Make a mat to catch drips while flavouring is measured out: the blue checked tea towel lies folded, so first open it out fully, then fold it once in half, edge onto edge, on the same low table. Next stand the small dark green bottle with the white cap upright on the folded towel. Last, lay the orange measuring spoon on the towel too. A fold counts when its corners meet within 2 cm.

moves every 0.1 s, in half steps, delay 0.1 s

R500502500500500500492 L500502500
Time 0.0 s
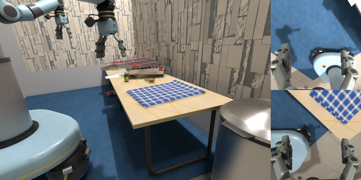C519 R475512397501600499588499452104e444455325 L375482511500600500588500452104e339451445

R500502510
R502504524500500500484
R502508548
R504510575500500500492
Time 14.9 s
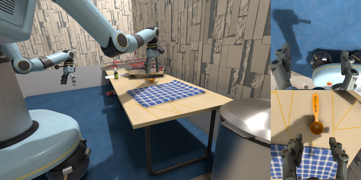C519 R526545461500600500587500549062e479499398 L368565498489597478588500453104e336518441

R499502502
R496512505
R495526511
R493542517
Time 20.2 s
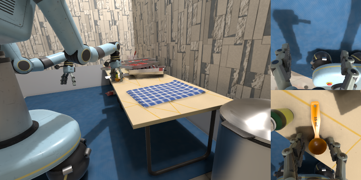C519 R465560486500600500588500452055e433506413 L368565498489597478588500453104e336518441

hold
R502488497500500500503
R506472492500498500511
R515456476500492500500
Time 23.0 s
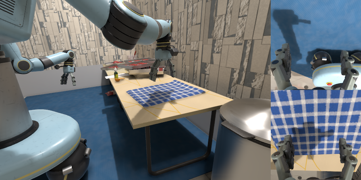C519 R533543413500600500594500535097e495490344 L368565498489597478588500453104e336518441

R500530503
R501550506
R501560506502500501500
R501560506
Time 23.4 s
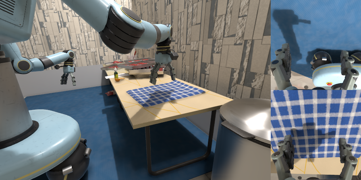C519 R533549414500600500594500535097e492493346 L368565498489597478588500452104e336518441

R500548503500500500500
R500532500
R500520500
hold
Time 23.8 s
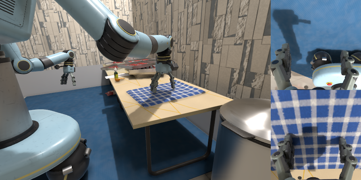C519 R534559414499600500594501535097e488498350 L368565498489597478588500452104e336518441

hold
hold
hold
hold
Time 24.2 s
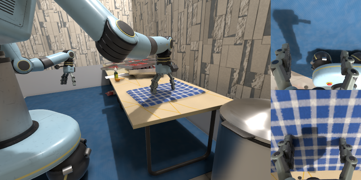C519 R534560415499600500594501535097e488498350 L368565498489597478588500453104e336518441

R500512500
R501522498
R500518500
hold
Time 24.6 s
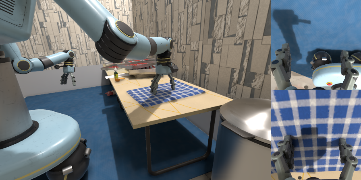C519 R534561415500600500594500535097e488498350 L368565498489597478588500452104e336517441

hold
hold
hold
R499514502500506500500
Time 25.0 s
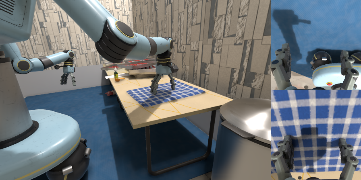C519 R534561415499600500594501535098e488499351 L368566498489597478588500452104e336518441

R498510506500514500500
R499508512500526500500
R498510516502534501500
R497510518502538501500
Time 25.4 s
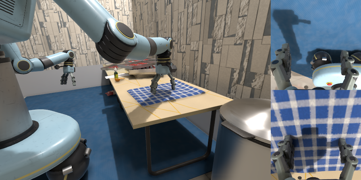C519 R534561416500600499597500526097e487499352 L368565498489597478588500453104e336518441

R497508518500538500500
R497508518500540500500
R497510518500540500500
R497510518499540502500
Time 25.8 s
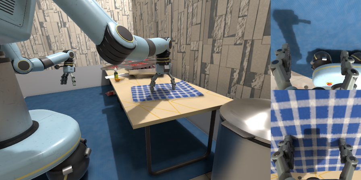C519 R534561420500600500600500499097e487500356 L368565498489597478588500452104e336518441

R497508518499538502500
R497510518502538501500
R496510519502540501500
R496508519500540503500
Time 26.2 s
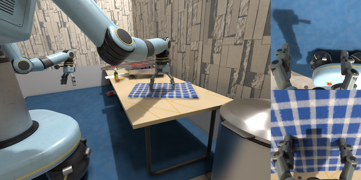C519 R533561423500600500596500472097e486502360 L368565498489597478588500452104e336518441

R496508519500540503500
R497510518500538503500
R499510519499538502500
R502508524500540503500
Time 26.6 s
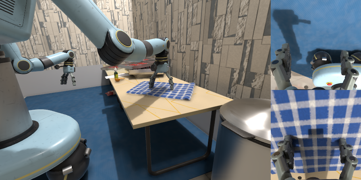C519 R533561427500600500584500446097e485503364 L368565498489597478588500452104e336518441

R507508530502540501500
R514508535502538501500
R516508539502538501500
R516508539502538501500
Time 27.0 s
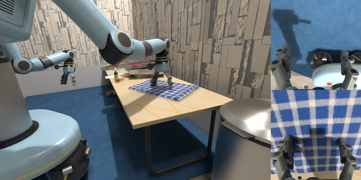C519 R535561433500600500566500425097e485503372 L368565498489597479588500452104e336518441

R516508539502538501500
R516508539502538501500
R517508537502538501500
R515508531502532501500
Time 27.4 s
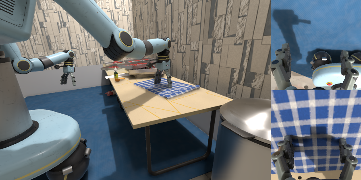C519 R539561441500600500543500410097e485500382 L368565498489597479588500452104e336518441

R511508523502522501500
R505508514503512500500
hold
hold
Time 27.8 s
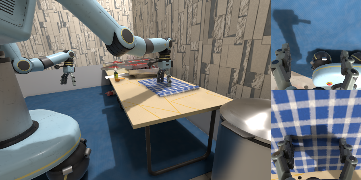C519 R541561445500600500528500404097e486498389 L368565498489597479588500452104e336518441

R499502502
R499494502502500501490
R498482506502500501490
R498468513502498501472
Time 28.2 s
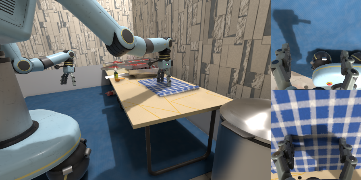C519 R541560446500600500527500404094e486498388 L368565498489597478588500453104e336518441

R497462530500496500500
R496462546500496500475
R491468560500496500500
R489476566498496499481
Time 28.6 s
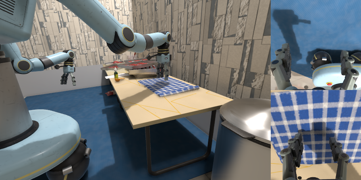C519 R540552454500600501529501404057e487496393 L368565498489597478588500452104e336518441

R488484571498496499500
R489488566
R490492550500498500500
R494496532
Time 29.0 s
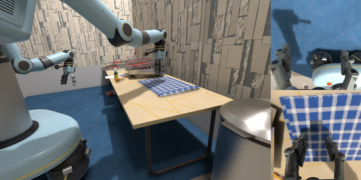C519 R538548468500600500531500405044e485489407 L368565498489597479588500452104e336518441

R498500516
hold
hold
hold
R502508504504500498500
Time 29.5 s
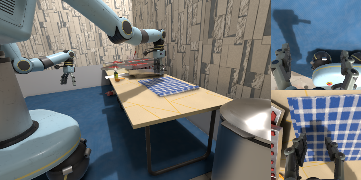C519 R537548471500600500532500405044e485486411 L368565498489597478588500453104e336518441

R503516510507500498500
R503526512508500496500
R505532514509500494500
R503534510
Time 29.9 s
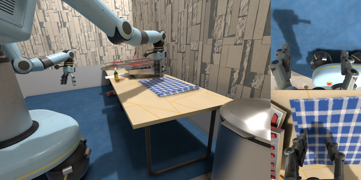C519 R538551472502600503532503405044e484487411 L368565498489597478588500453104e336518441

R502530504
R502520501
R502514501
hold
